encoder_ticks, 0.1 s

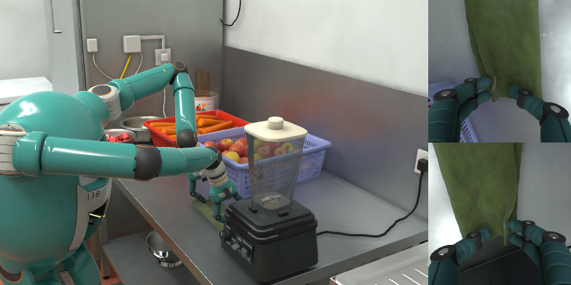R joints 100 -1 -88 55 75 -62 42, 497 216 37, 30 17 -94, 70 63 34, 26, tips 0 -22 145, 12 21 147, -12 20 147. L joints 96 88 -116 134 -130 60 -69, 371 355 36, 28 19 -94, -82 -47 -34, 26, tips 0 22 146, 12 -21 147, -12 -21 147. Torso joints 468. Camera 808 -1121 782, -26 91 -33, 96 28 1
3190,2036,1045,2679,2898,1344,2526,26,0,-22,145,12,21,147,-12,20,147,3142,3048,730,3569,573,2731,1257,26,0,22,146,12,-21,147,-12,-21,147,468

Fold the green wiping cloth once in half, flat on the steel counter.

3190,2035,1045,2678,2898,1345,2526,25,0,-21,145,12,20,147,-12,20,146,3142,3048,730,3569,573,2731,1257,25,0,21,146,12,-21,147,-12,-21,146,468
